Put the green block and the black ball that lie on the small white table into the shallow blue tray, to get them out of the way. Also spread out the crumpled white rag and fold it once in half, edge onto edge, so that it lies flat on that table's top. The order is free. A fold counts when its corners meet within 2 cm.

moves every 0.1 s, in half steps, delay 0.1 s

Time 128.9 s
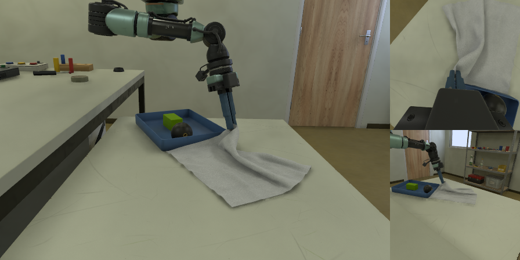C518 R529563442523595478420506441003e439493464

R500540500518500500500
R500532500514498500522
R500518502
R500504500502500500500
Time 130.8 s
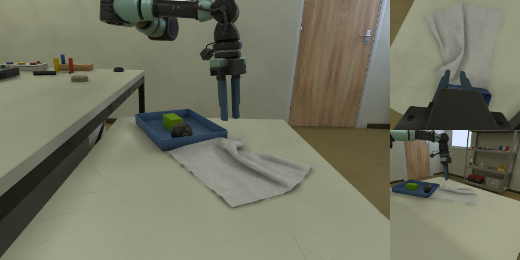C518 R524550426508599489414501449025e450485461

hold
hold
R475508493502494504500
R446518487507488507500
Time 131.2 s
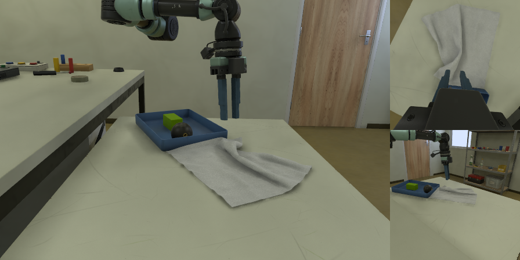C518 R522551425506599489415500447025e449486461

R421526484509484507500e459508513
R407530482509480509500e456510516
R409538484509480509500e460518515
R424548488509482507500e473522510
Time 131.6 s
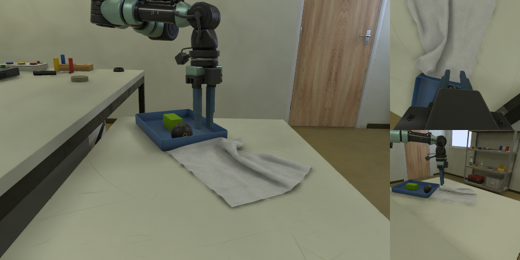C518 R503558421501600497423499436025e440489465

R449558495507490505500
R474564499502496502500
R488554502
R494538501
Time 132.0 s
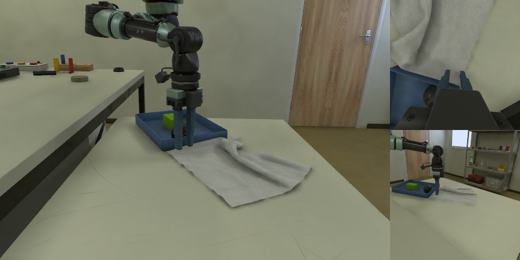C518 R496570421500600500427500432025e436495466

R498524500
R495514495
R484508482500498500500
R472504471500494500500
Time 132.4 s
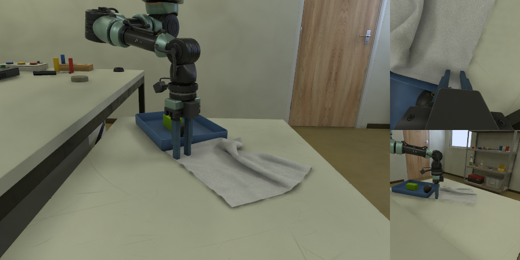C518 R494574419500600500427500431024e436498466

R467504464500492500500e500494498
R465504460500492500500
R465504460500492500500
R465504460500492500500
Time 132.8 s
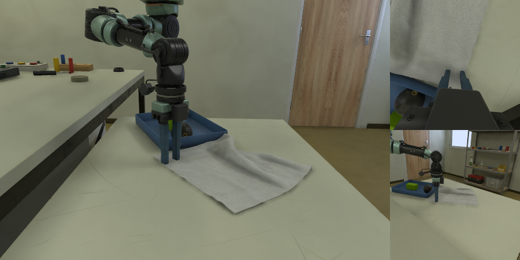C518 R487574411500600500431500427024e436497466

R465502460500492502500
R465502460500492502500
R465502460500492500500
R465502460500492500500
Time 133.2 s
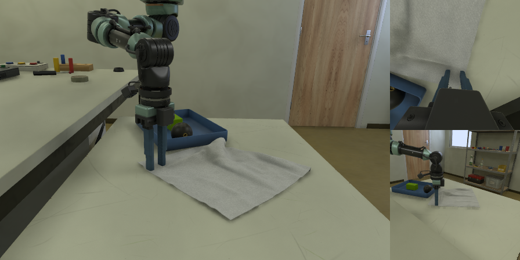C518 R479574402500600500436500423024e439499465

R465502460498492500500
R467502460498492500500
R469502462500492500500
R474502467500494500500
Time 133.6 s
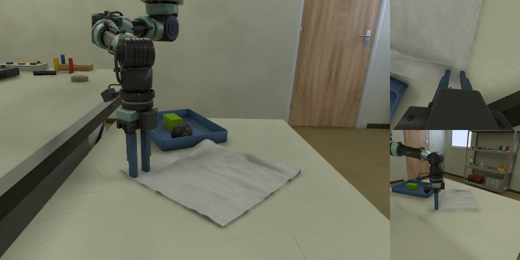C518 R472573394500600500441500419024e443500463

R484502482
R493502495
hold
hold
R500476498e500478500
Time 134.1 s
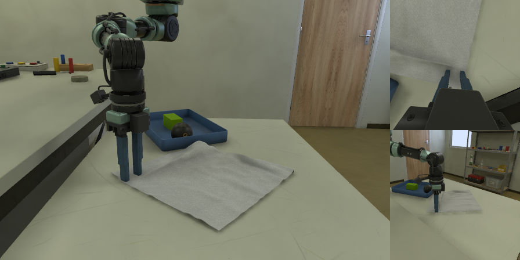C518 R469573392500600500442499419024e444501462

R502450500
R519430508500502500500
R536426515500504500500
R560444527500510500500
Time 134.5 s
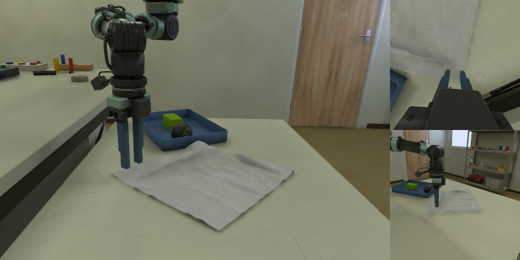C518 R471564392500600499441499419025e444495462

R582470538502514500500e512478496
R592484541502514500500e520482495
R592488541500514500500e523486493
R592490543500514500500e529492490
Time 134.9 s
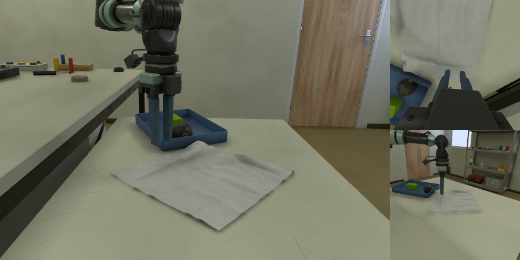C518 R487555399499600499434499425025e446489462

R592488543500514500500e535490489
R592490543502514498500e539494489
R592490541502514498500e543494490
R592490541502514500500e551492491
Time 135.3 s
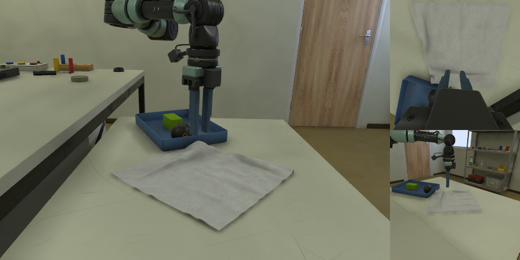C518 R508553409499600499426499432025e453487460

R586490539500514500500
R569492531500512498500
R547492522500508498500
R524496511
